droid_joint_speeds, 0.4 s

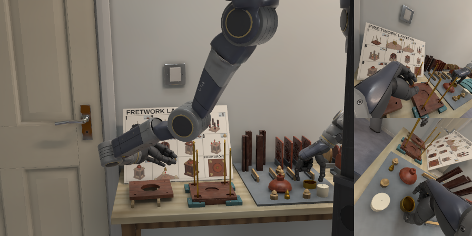R joints 37 -8 8 85 39 -80 -98, 311 -289 34, -1 0 -100, 70 72 0, 40, tips 15 9 124, 15 85 125, 6 44 74, -10 40 66, -22 39 60. L joints 21 39 11 23 62 -94 -60, 501 167 146, -36 -79 -49, -83 51 -22, 11, tips 15 -34 124, 21 -60 126, 4 -60 125, -12 -60 122, -28 -62 109. Torso joints 770. Base. Camera -661 887 581, 82 -53 -21, -54 -84 -3

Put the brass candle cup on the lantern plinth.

[0.00, 0.01, 0.00, -0.11, 0.01, 0.07, -0.06, 0.58, 0.000, 0.000, 0.000, 0.000, 0.000, 0.000, 0.000, 0.000, 0.000, 0.000, 0.000, 0.000, 0.000, 0.000, 0.000, 0.00, 0.00, 0.00, 0.00, 0.00, 0.00, 0.00, 0.89, 0.000, 0.000, 0.000, 0.000, 0.000, 0.000, 0.000, 0.000, 0.000, 0.000, 0.000, 0.000, 0.000, 0.000, 0.000, 0.000, 0.000, 0.000, 0.000]
